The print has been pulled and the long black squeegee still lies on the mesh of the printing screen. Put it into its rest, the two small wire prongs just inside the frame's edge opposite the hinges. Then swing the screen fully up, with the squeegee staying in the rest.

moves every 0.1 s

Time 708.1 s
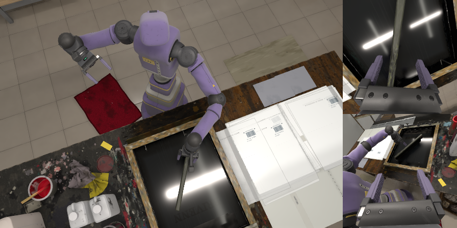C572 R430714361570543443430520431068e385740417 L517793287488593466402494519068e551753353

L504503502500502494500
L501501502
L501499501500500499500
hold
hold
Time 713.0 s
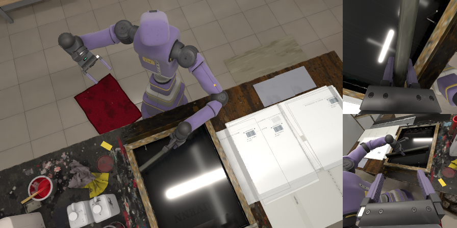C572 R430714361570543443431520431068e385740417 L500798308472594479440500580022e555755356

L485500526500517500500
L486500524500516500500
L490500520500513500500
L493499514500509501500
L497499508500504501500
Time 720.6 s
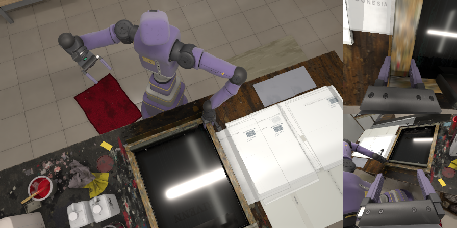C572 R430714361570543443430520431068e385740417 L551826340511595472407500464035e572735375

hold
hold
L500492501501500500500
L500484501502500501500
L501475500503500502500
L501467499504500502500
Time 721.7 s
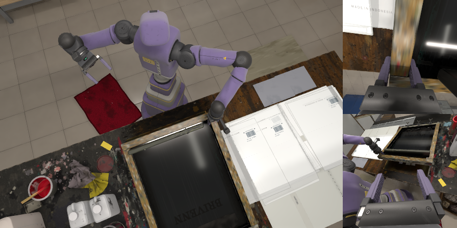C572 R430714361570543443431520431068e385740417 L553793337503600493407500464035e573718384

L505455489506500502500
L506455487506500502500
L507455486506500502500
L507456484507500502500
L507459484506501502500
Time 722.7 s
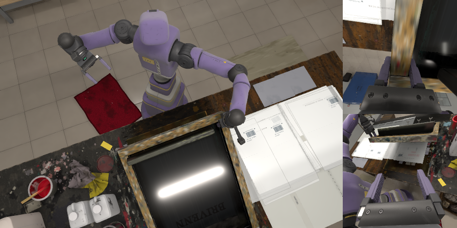C572 R429714361570543443430521431068e385740417 L557758325494599516407500464035e570725372

L505483492502500501500e485466492
L507477489504500501500e476466483
L507474486504500502500
L506478488503500501500
L504486492
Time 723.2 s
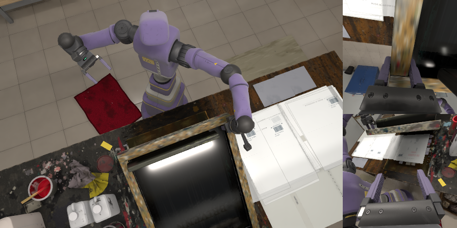C572 R430714361570543443430520431068e385740417 L560747319491597524407500463035e558711364

L503493496500500500500
hold
hold
L501500501499500500515
hold
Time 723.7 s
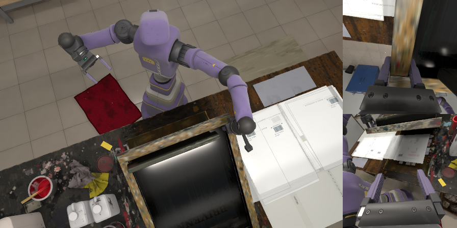C572 R430714361570543443430520431068e385740417 L560746318490597524407500463036e556710361

hold
hold
hold
hold
hold
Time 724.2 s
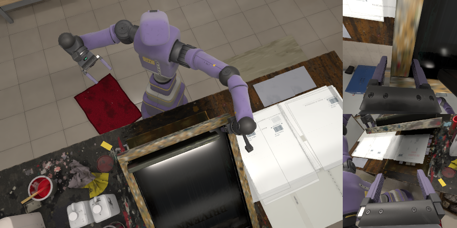C572 R430714361570543443430520431068e385740417 L561746318490597524407500463050e556710362

hold
L499500503
L498500504
hold
hold
hold
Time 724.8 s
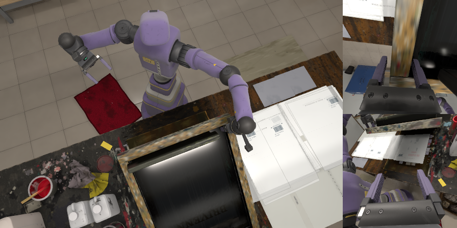C572 R430714361570543443430520431068e385740417 L560746318490597524407500463050e557710362

L500496501496500500500
L501494499493500500500
L501491497489500501500e504495509
L502488496485500502500
L502486497483500502500
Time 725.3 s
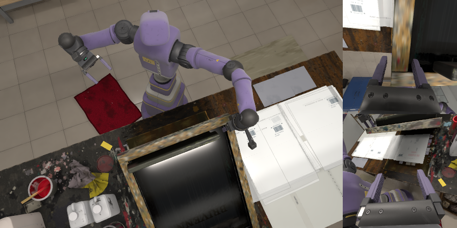C572 R430714361570543443431520431068e385740417 L561742315488599504407491464050e560709367

L502485498482500502500
L500484500482500503500
L498482504483500505487
L493479514484501506500
L487476523484503506474e516512528
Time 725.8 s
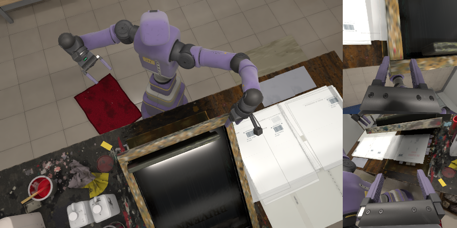C572 R430714361570543443431520431068e385740417 L560732318481594472408472471034e570714379

L482480529485504507500e514507536
L480488532486505509484e512508539
L480502530487505510500e511517540
L479515526487505510497
L479525519486504510500
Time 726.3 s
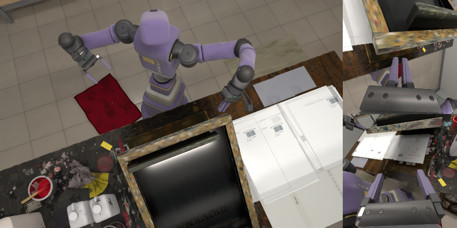C572 R430714361570543443431520431068e385740417 L549732332463578449413452490007e576722401

L481532512486503511500
L486531502486502510500
L493525492485499509500
L498517487485496508500
L501510486485495508500
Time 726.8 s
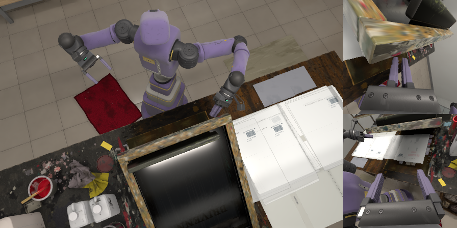C572 R430714361570543443431520431068e385740417 L543746329453553430422437505007e576735415

L503502488485494508500
L504495490485494508500
L505484487485495507500
L507473482485495505500
L509466477487496504500e505501481
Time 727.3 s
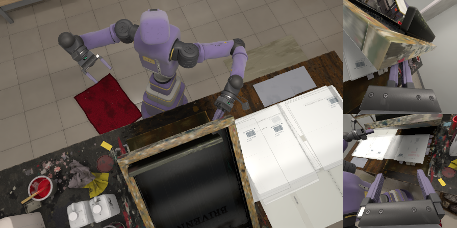C572 R430714361570543443430520431068e385740417 L545738320455525414430431517007e575741415

L510464474489497504500e505499474
L511464473491497503500e505496473
L511465473492496502500e503492472
L511466473492496503500
L512466472492496503500
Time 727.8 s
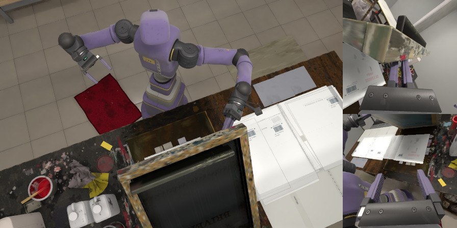C572 R430714361570543443430520431068e385740416 L551719304459508409432431524007e578739399

L512468472493495502500
L512470471494495502500
L512471471494494503500
L512472471494493503500
L511476473495494502500
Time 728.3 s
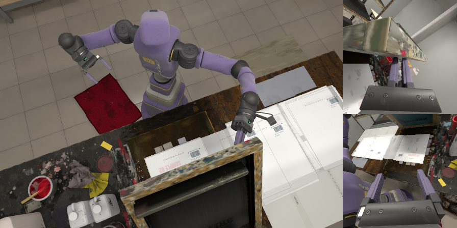C572 R430714361569543443430520431068e385740417 L558703287468496405433430525007e575734382

L510480477496494502500
L509482479496494502500
L508484481497494502500
L507486483497494501500
L506488486498494501500
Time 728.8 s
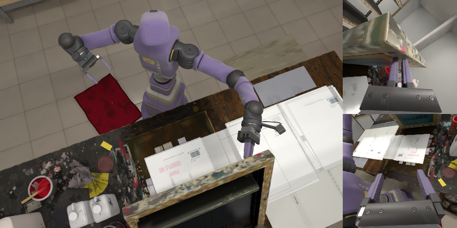C572 R430714361569543443430520431068e385740417 L562694275478490403433429523007e569731368

L505490488498495501500
L505491488498495501500
L505492489498495501500
L504492490498496501500
L502494495
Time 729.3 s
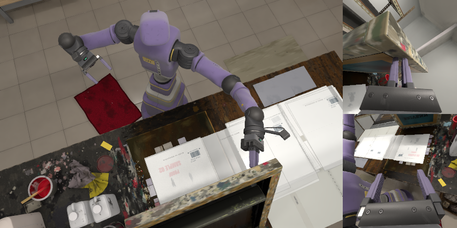C572 R430714361570543443430520431068e385740417 L565690268485487402433429520006e563728361

L500497500
hold
hold
L501502508500500500505
L502506517502502500521
L503509527503503499500
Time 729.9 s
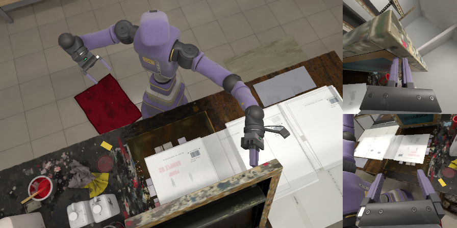C572 R430714361570543443431520431068e385740417 L565691271485488402433428519011e565729363

L503512535503504499535
L503515541504505498500
L503515543505505498522
L503515541505505499500e514509533
L503514537504505499508
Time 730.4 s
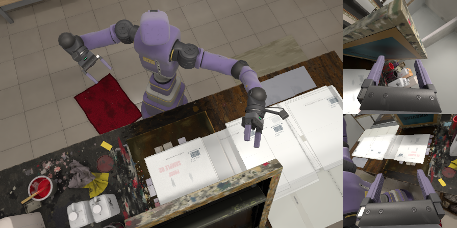C572 R430714361570543443431520431068e385740417 L568699292477495403433428519062e575734383

L503511528503504499500
L501507520503503499500
L500503511
hold
L499500502
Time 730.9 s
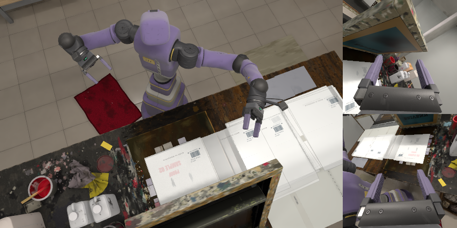C572 R430714361570543443430520431068e385740417 L569702300474499404433428519068e577737391

hold
hold
hold
hold
hold
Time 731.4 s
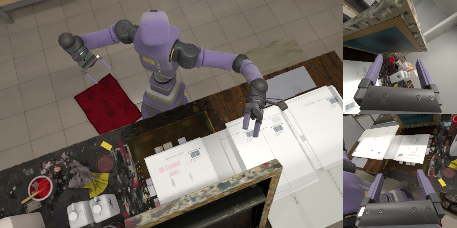C572 R430714361570543443430520431068e385740417 L569703300473499404433428519068e577737391

hold
hold
hold
hold
hold
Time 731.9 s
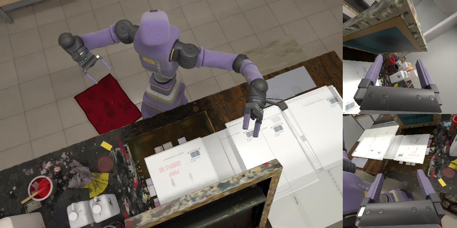C572 R430714361570543443430520431068e385740417 L569703300473499404433428519068e577737391

done
